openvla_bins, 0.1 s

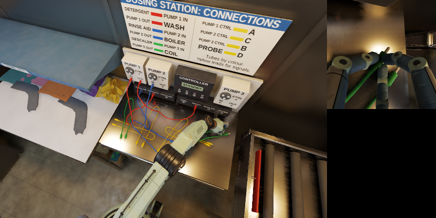R 411 126 1052, 71 21 68, 51 51 -69, 10, tips 0 -14 145, 8 5 143, -12 9 146. Base. Camera 1909, -2 -48 -88

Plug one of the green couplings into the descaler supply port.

128 127 123 128 129 129 0 128 128 128 128 128 128 128 128 128 128 128 128
